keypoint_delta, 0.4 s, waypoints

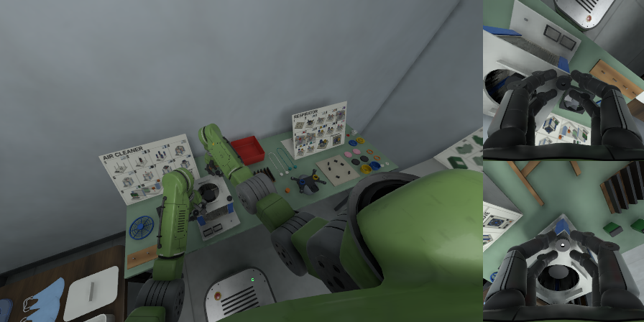R -122 709 490, 1 100 0, 98 -1 -22, 20, tips 18 -18 147, 18 18 146, -18 18 147, -18 -18 147. L -199 707 276, 0 100 0, -62 0 -78, 20, tips 18 18 146, 18 -18 147, -18 -18 147, -18 18 146. Base. Head -21 52. Camera 888, 0 79 62, 100 0 0

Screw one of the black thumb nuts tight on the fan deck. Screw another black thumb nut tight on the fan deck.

R500505499505499464495500538t500500500i500500500m500500500r500500500 L499505501534501495466501501t500500500i500501500m500500499r500500500 B500500500 E500500
